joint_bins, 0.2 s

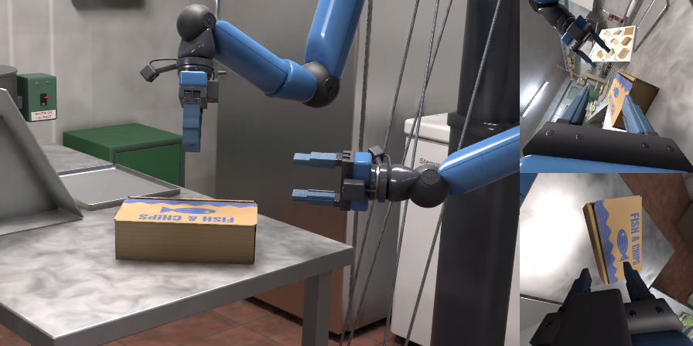R joints -7 10 111 19 -106 -138, 506 -93 173, 17 34 -93, 42 82 38, 60. L joints -15 -35 103 135 -29 -38, 364 60 132, 82 -58 0, -11 -15 -98, 60. Torso joints 819. Base. Camera 1125 1331 512, -46 -85 -25, -89 46 4

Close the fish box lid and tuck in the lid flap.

done
